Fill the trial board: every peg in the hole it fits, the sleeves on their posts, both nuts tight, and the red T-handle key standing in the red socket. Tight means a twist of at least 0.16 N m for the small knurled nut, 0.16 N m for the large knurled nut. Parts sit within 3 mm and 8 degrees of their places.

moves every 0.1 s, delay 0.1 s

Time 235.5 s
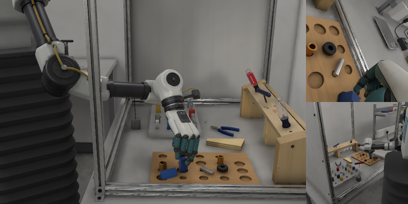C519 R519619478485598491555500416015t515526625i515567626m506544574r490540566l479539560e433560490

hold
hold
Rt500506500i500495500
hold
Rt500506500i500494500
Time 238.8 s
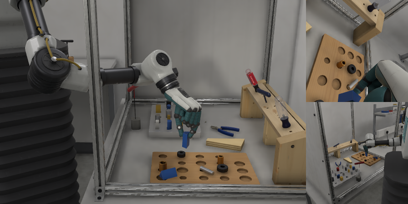C519 R523605493493598483593500465003t515534624i516560626m507545562r490543556l478542551e428553478

R503498517500482500500
R503498517500482499500
R503499517500482499500
R502499516500482500500
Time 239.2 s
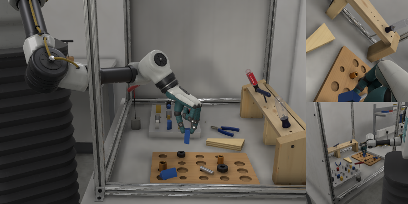C519 R524605500499598482600500491003t515534624i516560626m507545562r490543556l478542551e427552477

R503498517501482500500
R503498517501482500500
R502498517500482500500
R503498517500482500500
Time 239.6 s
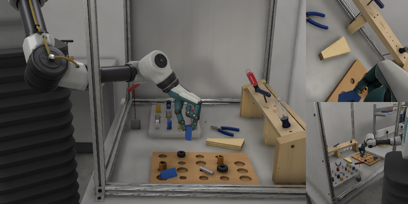C519 R526605506503598482599500517003t515534624i516560626m507545562r490543556l478542551e427551476

R503498517500482500500
R503499516500481500500
R503499516501482500500
R503498516501482500500
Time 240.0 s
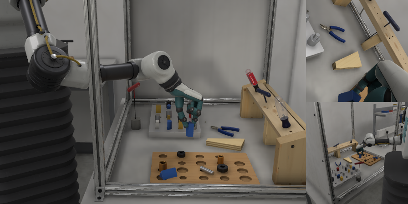C519 R527605513507598484590500543003t515534624i516560626m507545562r490543556l478542551e429551477

R503497517500482500500
R502498516500481500500
R502498516500481500500
R502498516500482500500
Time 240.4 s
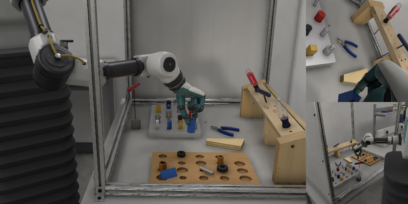C519 R529605520512598486576500566003t515534624i516560626m507545562r490543556l478542551e432551479

R503498517500482500500
R503499516500482500500
R503499516500482500500
R502498515500483500500
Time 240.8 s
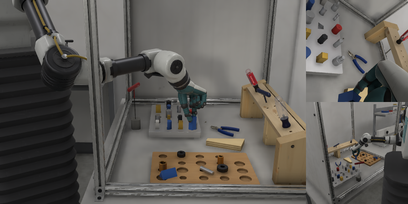C519 R531605526515598490556500583003t515534624i516560626m507545562r490543556l478542551e437553483

R501498513500484500500
R500497511501486500500
R498498507501487500500
R495498502500487500500
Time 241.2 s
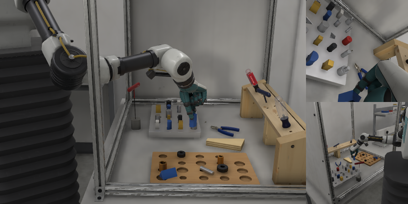C519 R531605531517598494537500593003t515534624i516560626m507545562r490543556l478542551e440553486

R492498498500487500500
R489498496501485501500
R487498494501483501500
R486498493500482500500
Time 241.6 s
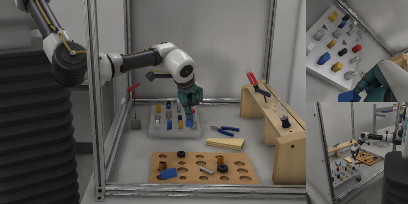C519 R527605530517599498515499599003t515534624i516560626m507545562r490543556l478542551e442549483

R485499493500482500500
R486499494501482501500
R486498493501482501500
R486498493500482500500t503515495
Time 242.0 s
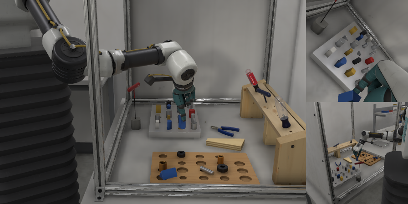C519 R521605527517599504489498599003t515534624i516560626m507545562r490543556l478542551e443546480

R486498493500482500500
R486498494500482501500
R487498494500482501500
R486499494501482501500
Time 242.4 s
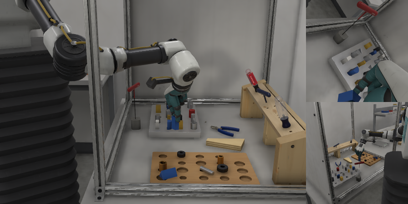C519 R516605524515599508463498593003t515534625i516560626m507545562r490543556l478542551e444544480

R486499494501482500500
R486499494500482500500
R487498494500482500500
R486499494500481501500
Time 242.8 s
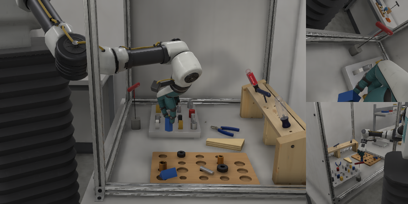C519 R510605521513598513440497580003t515534625i516560626m507545562r490543556l478542551e445545481

R486499494500482501500
R487498494500482500500
R488498494500483500500
R489498495500486500500
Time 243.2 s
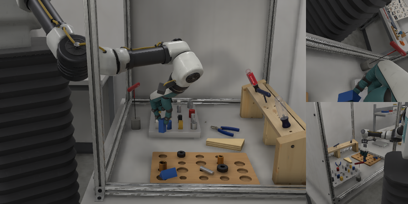C519 R505605518509598516421497562003t515534625i516560626m507545562r490543556l478542551e446546483

R491499497500489500500
R493499498499492500500
R495499499499495500500
hold
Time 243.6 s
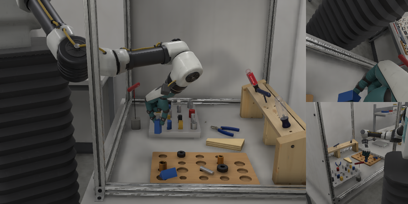C519 R502605517507598517414497551003t515534625i516560626m507545562r490543556l478542551e446546483

hold
R499498501500500501500
hold
hold
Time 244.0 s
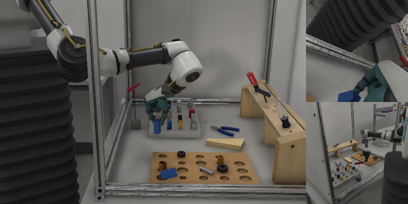C519 R502605517506598517414496551003t515534625i516560626m507545562r490543556l478542551e446547484

B500499503
B501498514
B503496529
B505494543
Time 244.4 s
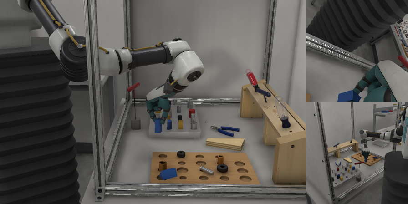C519 R504605522505598517412497547003t516534625i516560626m507545562r490543556l478542551e450547486

B506492555
B507491564
B508490571
B508489573
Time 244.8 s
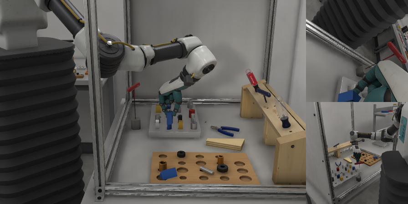C519 R516605544502598518405496530003t516534624i516560626m507545562r490543556l478542551e469547499

Rt501514495 B508489573
B508490568
B507492561
B505493550
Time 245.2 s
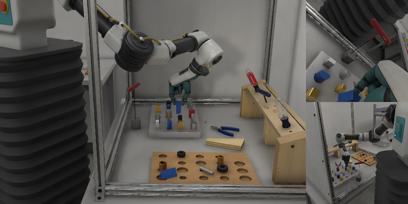C519 R523605571498598517401496510003t515534624i516559626m507545562r490543556l478542551e486547517

B504495536
B503497521
hold
hold
